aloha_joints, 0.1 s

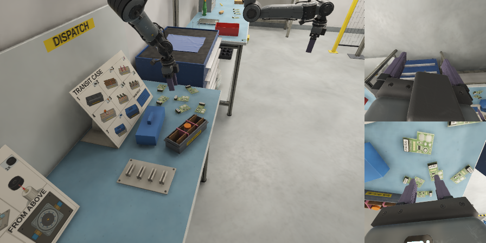R joints -42 54 -76 110 49 -33 29, -99 -250 103, 17 5 -98, -29 96 0, 46. L joints 7 3 13 93 9 -101 -21, 461 363 211, 0 0 -100, 0 -100 0, 94. Torso joints 732. Base. Camera 465 -1112 708, -39 66 -64, 86 51 -1
[0.125, 0.058, 0.218, 1.624, 0.153, -1.761, -0.374, 1.00, -0.741, 0.949, -1.320, 1.920, 0.852, -0.572, 0.499, 0.49, 0.732, 0.000, 0.000, 0.000]

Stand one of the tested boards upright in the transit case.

[0.125, 0.058, 0.218, 1.624, 0.153, -1.761, -0.374, 1.00, -0.749, 0.878, -1.343, 1.785, 0.915, -0.394, 0.484, 0.49, 0.732, 0.000, 0.000, 0.000]
